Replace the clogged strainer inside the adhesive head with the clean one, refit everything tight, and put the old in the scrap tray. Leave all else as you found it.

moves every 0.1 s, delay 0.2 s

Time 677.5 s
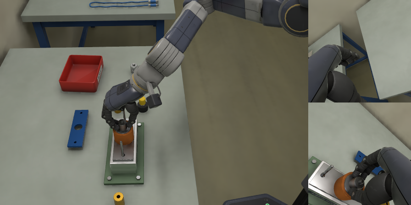C545 R480659383500600500400500497017t516530624i524562625m506563624r490540565l479539558e535606458 L531623268500600500598500518096t515512623i521394624m504394625r487393622l472396602e601629243

R500488500t501518494i498491497m500491497r500500497l501500497
R501481500t501520493i498490497m499489496
R502475500t502523492i498488496m499488495r500500497
R501471501t502525490i498487495m499487494r500500497l500500498e497483501
R501470501
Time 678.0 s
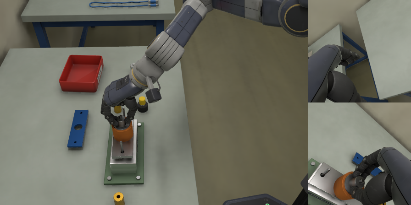C545 R479652383500600500400500497016t515532624i523562625m506563625r490540560l480539554e534603458 L531623268500600500598500518096t515512623i521394624m504394625r487393622l472396602e601629243

R501472500r500501498l500501498
R501476500
R501485500
R501494500r499501499l500501499
hold
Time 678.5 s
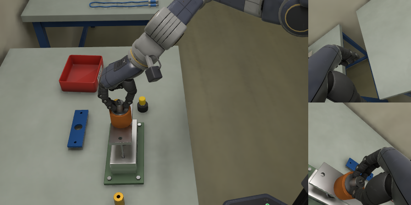C545 R480639383500600500400500497015t515532624i523561625m505563625r491541558l479540552e533596458 L531624268500600500598500518096t515512623i521394624m504394625r487393622l472396602e601629243

hold
R498493499m500487494r500501499l500501499
R493489495
R480494486e485493482
R468504478501500500500e479496473
